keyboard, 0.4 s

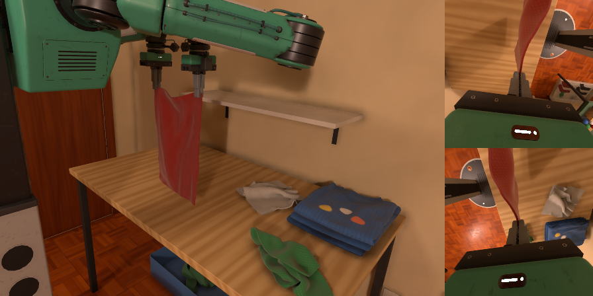R -72 140 980, 0 100 1, 69 -1 72, 3. L -243 141 1138, -2 100 -1, -69 -1 -72, 2. Base. Camera 584, 1 32 95, 100 -4 0

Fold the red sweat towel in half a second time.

R> x3 L> w1 x2
